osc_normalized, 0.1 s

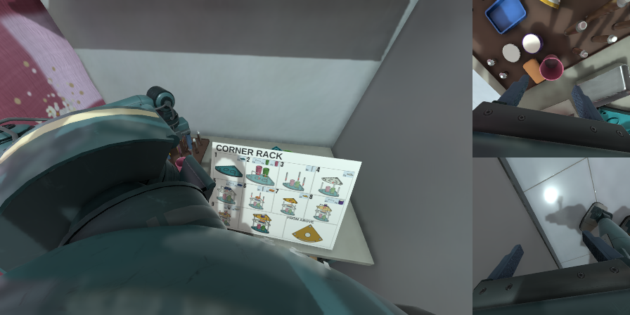R 32 -377 443, 1 -3 -100, -53 85 -3, 110. L 186 556 956, 0 0 -100, 100 -1 0, 80. Base. Head 52 46. Camera 79 63 1383, 43 55 -72, 78 -62 0

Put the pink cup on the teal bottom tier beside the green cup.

[0.000, 0.000, 0.000, 0.000, 0.000, 0.000, -1.00, -0.010, 0.014, -0.081, 0.000, 0.000, 0.000, -0.31, 0.000, 0.000, 0.000, 0.000, 0.000]
